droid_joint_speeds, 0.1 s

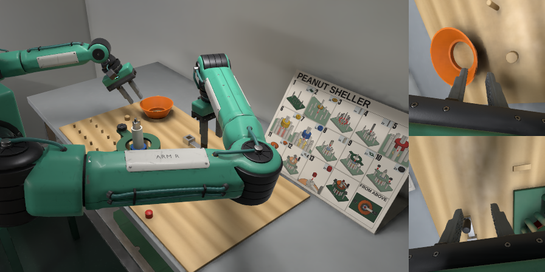R joints 80 37 -76 93 -98 98 -28, 632 -190 131, 0 0 -100, -99 14 0, 45. L joints 64 48 -64 94 75 -67 -94, 696 234 81, 35 -35 -87, -61 62 -49, 30. Torso joints 631. Camera -71 -777 723, 63 55 -54, 66 -75 1

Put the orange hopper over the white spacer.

[0.00, 0.00, 0.00, 0.00, 0.00, 0.00, 0.00, 0.59, 0.00, 0.00, 0.00, 0.00, 0.00, 0.00, 0.00, 0.73, 0.000]
